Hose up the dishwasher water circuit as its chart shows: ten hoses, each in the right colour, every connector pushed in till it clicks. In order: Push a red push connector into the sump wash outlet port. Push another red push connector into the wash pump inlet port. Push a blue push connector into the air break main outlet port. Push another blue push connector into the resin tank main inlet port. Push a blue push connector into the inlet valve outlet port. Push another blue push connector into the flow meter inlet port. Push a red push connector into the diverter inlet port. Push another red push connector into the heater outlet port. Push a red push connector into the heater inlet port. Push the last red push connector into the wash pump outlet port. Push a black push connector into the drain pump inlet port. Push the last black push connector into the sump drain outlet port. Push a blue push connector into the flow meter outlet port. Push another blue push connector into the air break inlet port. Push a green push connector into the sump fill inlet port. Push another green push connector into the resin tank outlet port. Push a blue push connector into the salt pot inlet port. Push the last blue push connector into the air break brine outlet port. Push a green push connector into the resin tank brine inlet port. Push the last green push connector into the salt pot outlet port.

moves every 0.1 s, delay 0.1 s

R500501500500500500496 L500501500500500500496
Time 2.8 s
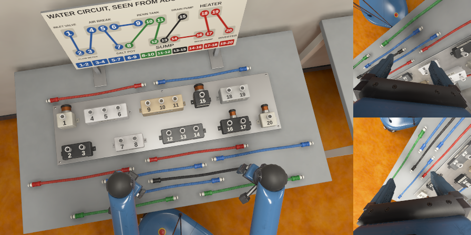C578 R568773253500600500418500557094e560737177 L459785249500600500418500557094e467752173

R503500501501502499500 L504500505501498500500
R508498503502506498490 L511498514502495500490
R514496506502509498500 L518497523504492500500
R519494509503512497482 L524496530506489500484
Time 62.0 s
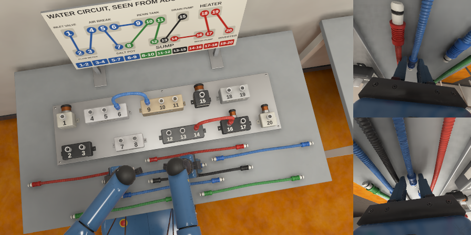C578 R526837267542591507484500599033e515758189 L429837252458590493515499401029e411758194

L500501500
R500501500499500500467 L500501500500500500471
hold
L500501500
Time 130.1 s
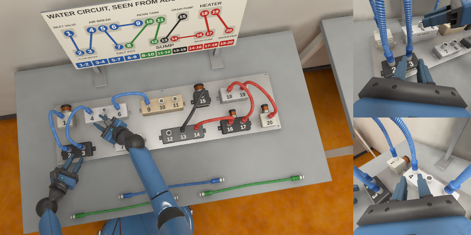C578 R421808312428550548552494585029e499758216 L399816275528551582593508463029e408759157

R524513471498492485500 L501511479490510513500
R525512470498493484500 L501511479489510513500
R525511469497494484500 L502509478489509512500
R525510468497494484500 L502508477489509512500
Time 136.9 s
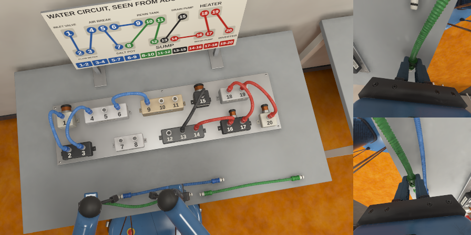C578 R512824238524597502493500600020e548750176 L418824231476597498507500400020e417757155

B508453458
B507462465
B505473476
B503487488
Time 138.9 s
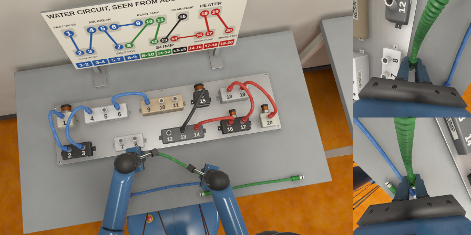C578 R529824260485598515528490595020e561751176 L467819279516596521519518404020e443759188

R477495522508506515500 L524491535507492484500
R477494522508506515500 L525491534507492484500
R476493521508506516500 L526490535507493484500
R476492520507506516500 L527490536507493484500
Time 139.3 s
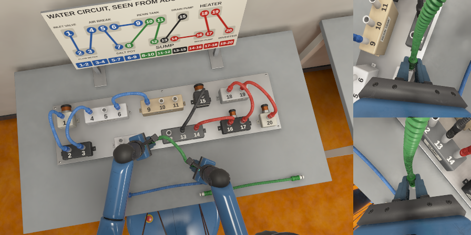C578 R518822269466590528540486591020e559752177 L477814294535588533535520409020e444759196

R476492520507506516500 L528490536507493483500
R476491520508505516500 L528491535507493483500
R476490521508506517500 L528490536506492484500
R477489523507506517500 L526490537506492484500
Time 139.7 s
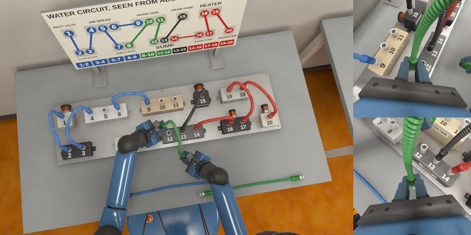C578 R508817278449575542551487585020e559753180 L489810310551573546550518415020e446758205

R479489526506507516500 L524489537506492484500
R481490529506508515500 L519490537505490485500
R483491531506508514500 L514490536503490485500
R487493529505508512500 L508493532502491487500
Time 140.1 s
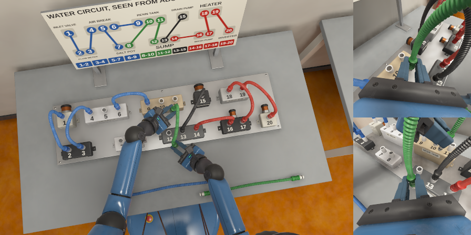C578 R498812290438556555563493578020e558755185 L500805327560555558564511424020e448756216

R491496526503507510500 L503497526502492490500
R494500520502505507500 L501502518501494493500
R496503513501503504500 L499505511500495496500
R498503506 L499504505500497498500
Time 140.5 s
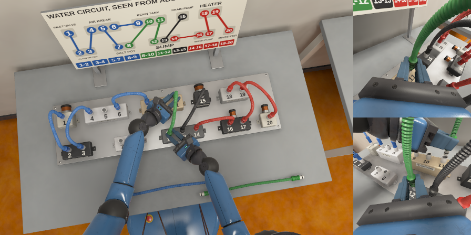C578 R494810302437543564571499571020e556757193 L502803339560544567574501432020e450753225

hold
hold
hold
L500502499
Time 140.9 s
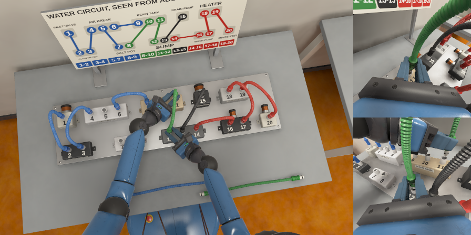C578 R494811303437542565572500570020e555757195 L501803340559543568576500434020e451752226

hold
L499502499
R498503498 L499503499
R498505498 L499506499
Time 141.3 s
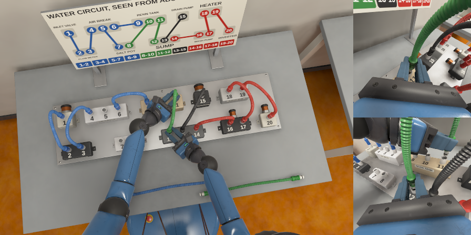C578 R494811303437542565572500570020e555757195 L501804340559543568575500434020e451752226

R499507499 L499509499
R499508500 L499511499
R500509500 L500511500
R500511500 L500511500
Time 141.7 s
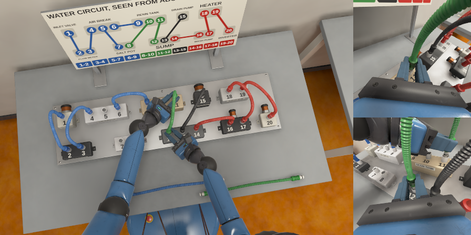C578 R493813303437542565572500570020e555758196 L501807339560543568575500434020e451752227

R500513499 L500513499
R500514500 L501515499
R499514501 L501515500
R499514501 L501515501
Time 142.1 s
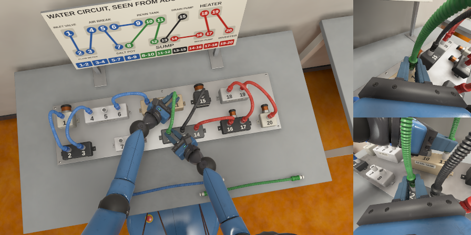C578 R493817303437542565572500570020e555758197 L501810340559542569576500435020e451751230

R498514501 L502516501
R499510501 L502511501
R500505500 L501507500
R500502500 L500504499
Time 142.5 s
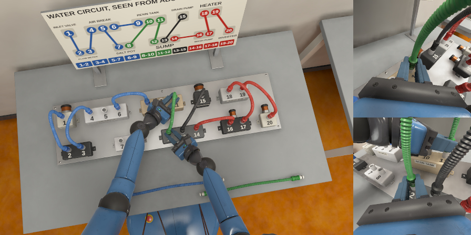C578 R493818303437541566572499569020e554758199 L501811340559541569576500435020e452750231

R500500499 L500501499
R501498499 L500500499
hold
hold
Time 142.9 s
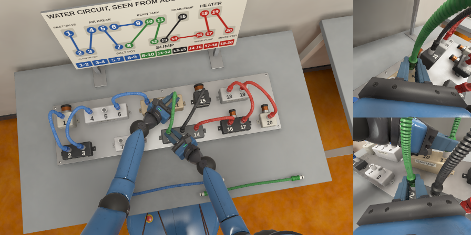C578 R493818303437543565571500570020e555758197 L501811340560543568575500434020e451751229

R501498499501500500510 L500500499500500500510
R501498499501500500509 L500500499500500500509
hold
hold
